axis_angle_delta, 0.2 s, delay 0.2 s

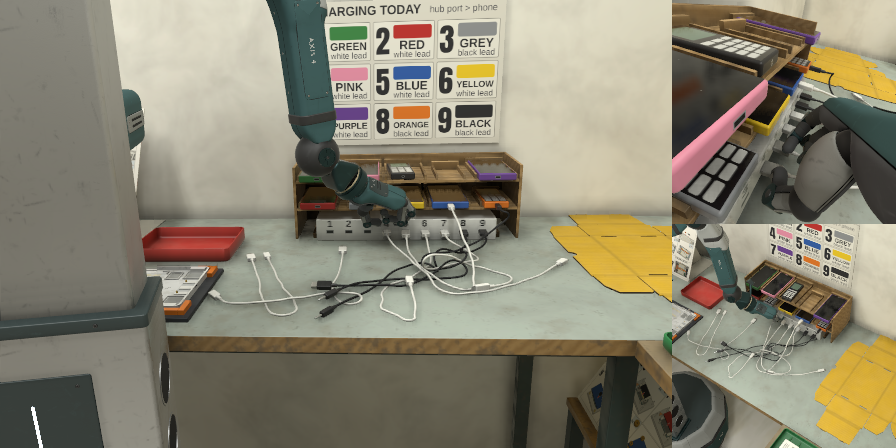R 284 -513 855, 49 -15 -86, -23 -97 4, 10, tips 17 30 106, 18 65 108, 6 43 68. Base. Camera -742 -263 1178, 95 -14 -29, -15 -99 -3

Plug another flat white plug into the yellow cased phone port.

position: -8.1 1.5 1.4; rotation: 0.25 0.00 -0.97 8.6; gripper: 1.1; thumb: 0.1 -0.1 0.0; index: -0.1 0.0 0.0; middle: 0.0 0.1 0.6
base: 0.0 0.0 0.0
